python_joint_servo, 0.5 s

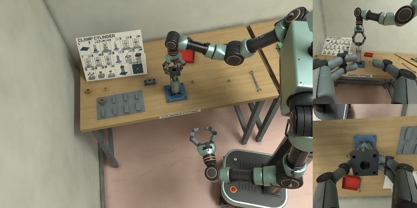R joints 41 2 63 2 -104 -22, 618 -252 1081, 0 0 -100, 93 37 0, 54, tips 0 -36 145, 12 35 146, -12 36 146. L joints -11 11 84 114 -73 -20, 422 94 1080, 37 -92 11, -93 -37 0, 29, tips 0 24 129, 12 -23 131, -12 -23 131. Torso joints 943. Base. Camera 395 754 2317, 19 -52 -84, -97 -21 -9
right.servo_j([0.712, 0.031, 1.105, 0.028, -1.818, -0.387])
right.gripper.move(0.054)
right.move_thumb(0.000, -0.036, 0.145)
right.move_index(0.012, 0.035, 0.146)
right.move_middle(-0.012, 0.036, 0.146)
left.servo_j([-0.189, 0.190, 1.460, 1.982, -1.266, -0.351])
left.gripper.move(0.029)
left.move_thumb(0.000, 0.024, 0.129)
left.move_index(0.012, -0.023, 0.131)
left.move_middle(-0.012, -0.023, 0.131)
torso.move(0.943)
base.move(0.000, 0.000, 0.000)

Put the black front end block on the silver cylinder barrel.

right.servo_j([0.702, 0.032, 1.083, 0.029, -1.784, -0.388])
right.gripper.move(0.039)
right.move_thumb(0.000, -0.014, 0.139)
right.move_index(0.012, 0.017, 0.142)
right.move_middle(-0.012, 0.017, 0.142)
left.move_index(0.012, -0.022, 0.131)
left.move_middle(-0.012, -0.023, 0.130)
